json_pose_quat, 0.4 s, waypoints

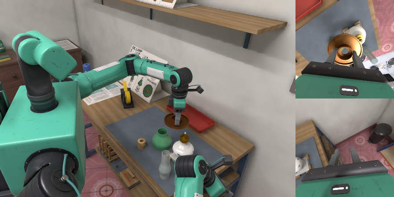R 598 -222 168, 70 4 -71, 5 -100 0, 37. L 551 137 211, -1 1 -100, -25 -97 -1, 50. Camera 220 -636 821, 21 83 -52, 97 -24 1
{"right": {"position": [0.598, -0.222, 0.168], "rotation": [0.011, -0.925, -0.024, -0.380], "gripper": 0.037}, "left": {"position": [0.551, 0.137, 0.211], "rotation": [0.003, -0.992, 0.127, 0.003], "gripper": 0.050}}

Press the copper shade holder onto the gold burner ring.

{"right": {"rotation": [0.012, -0.925, -0.024, -0.380]}, "left": {"position": [0.569, 0.078, 0.206], "rotation": [0.001, -0.986, 0.166, 0.003], "gripper": 0.040}}
